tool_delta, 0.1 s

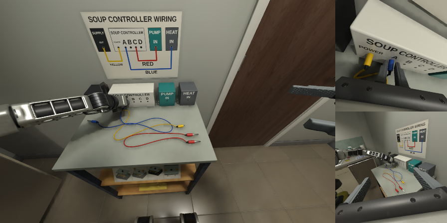R 299 160 183, -89 14 43, 43 -3 90, 110. L -238 411 484, 13 66 74, 97 -23 4, 17. Base. Camera 1306, 0 70 71, 100 0 0

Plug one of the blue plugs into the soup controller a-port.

R500499500 L499500497500500500512 B500500500
